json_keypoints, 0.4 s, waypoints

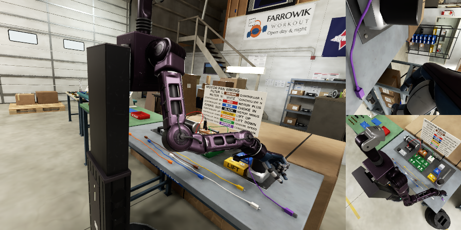R 346 -541 120, -6 -76 -65, 100 -8 0, 15, tips 12 20 104, 13 59 105, 5 36 62, -8 34 55, -17 32 50. Base. Camera -333 -679 463, 63 74 -24, 77 -64 8
{"arm": {"points": [353.2, -449.1, 197.7, 328.7, -539.1, 120.2, 363.1, -541.9, 120.2], "thumb": [12.1, 20.2, 104.1], "index": [12.6, 58.8, 105.2], "middle": [4.9, 36.0, 62.3], "ring": [-8.0, 34.2, 55.3], "little": [-17.5, 32.5, 50.2]}, "base": [0.0, 0.0, 0.000]}

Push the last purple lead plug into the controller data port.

{"arm": {"points": [354.2, -447.8, 172.1, 329.5, -538.1, 95.1, 363.8, -541.0, 95.2], "thumb": [12.5, 21.1, 104.3], "index": [12.4, 59.2, 105.3], "middle": [4.7, 36.1, 62.5], "little": [-17.3, 32.5, 50.4]}, "base": [0.0, 0.1, 0.000]}
